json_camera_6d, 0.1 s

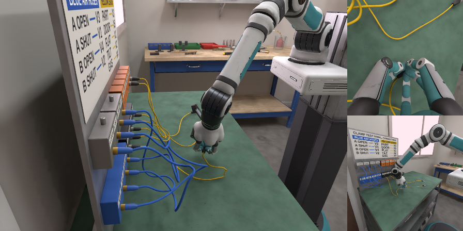R 115 114 830, -2 60 80, 88 39 -27, 5, tips 0 -10 141, 9 -4 141, 5 6 139, -5 13 143, -11 -9 143. Base. Camera 520, 1 -90 -45
{"arm": {"position": [0.115, 0.114, 0.830], "rotation": [0.471, -0.701, 0.536, 0.882, 0.387, -0.269], "gripper": 0.005, "thumb": [0.000, -0.010, 0.141], "index": [0.009, -0.004, 0.141], "middle": [0.005, 0.006, 0.139], "ring": [-0.005, 0.013, 0.143], "little": [-0.011, -0.009, 0.143]}, "base": [0.000, 0.000, 0.000]}

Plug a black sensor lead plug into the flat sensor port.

{"arm": {"position": [0.109, 0.117, 0.824], "rotation": [0.334, -0.735, 0.590, 0.939, 0.315, -0.139], "gripper": 0.002, "thumb": [0.000, 0.002, 0.132], "index": [-0.013, 0.004, 0.124], "middle": [-0.006, -0.009, 0.125], "ring": [0.008, -0.012, 0.121], "little": [0.013, 0.006, 0.122]}, "base": [0.000, 0.000, 0.000]}
